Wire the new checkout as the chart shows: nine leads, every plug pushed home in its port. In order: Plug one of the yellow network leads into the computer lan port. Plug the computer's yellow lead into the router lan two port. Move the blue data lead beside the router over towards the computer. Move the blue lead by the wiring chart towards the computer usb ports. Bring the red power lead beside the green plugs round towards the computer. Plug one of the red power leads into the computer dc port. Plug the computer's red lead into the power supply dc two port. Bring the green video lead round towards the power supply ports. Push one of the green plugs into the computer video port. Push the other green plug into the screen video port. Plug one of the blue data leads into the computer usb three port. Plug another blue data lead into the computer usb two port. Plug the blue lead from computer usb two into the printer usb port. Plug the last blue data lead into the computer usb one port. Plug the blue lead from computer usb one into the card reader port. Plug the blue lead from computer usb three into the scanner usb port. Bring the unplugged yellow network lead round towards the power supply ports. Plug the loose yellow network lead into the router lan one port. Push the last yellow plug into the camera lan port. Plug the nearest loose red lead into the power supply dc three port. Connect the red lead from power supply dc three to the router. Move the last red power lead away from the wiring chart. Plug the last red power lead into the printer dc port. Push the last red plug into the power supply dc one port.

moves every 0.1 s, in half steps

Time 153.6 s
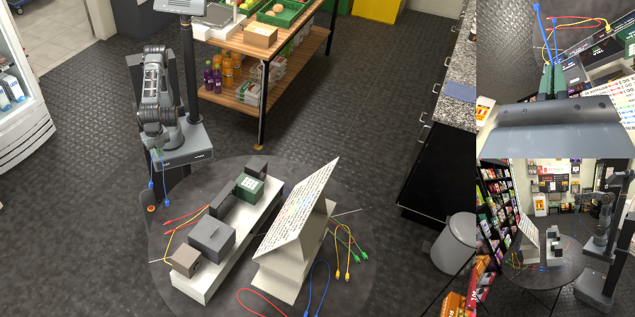C545 R424769530503600494583501556003e414712616

R555498549
R555500547502498500500
R553500547502496500500
R553500547
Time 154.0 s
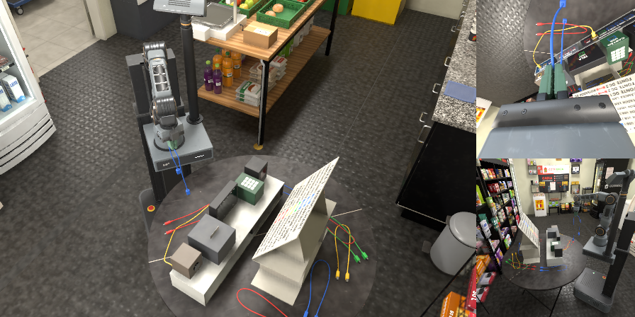C545 R437769541503600496581500558003e413713624

R555502549
R554500551502498498500
R553500551502496500500
R554500551
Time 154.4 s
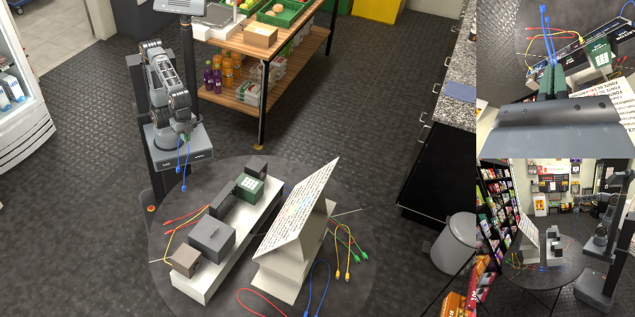C545 R449769552502600496580501559003e409713629

R554496551502498500500
R554496551
R554498551502498498500
R556498554502496498500
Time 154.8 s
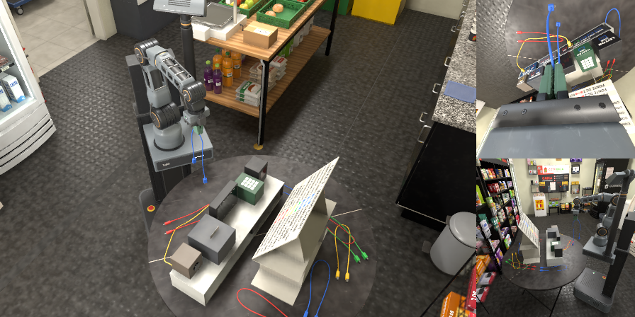C545 R461768564502600497579500561003e404714629

R556500554
R556500552502498500500
R557500550504498501500
R555500549504498501500
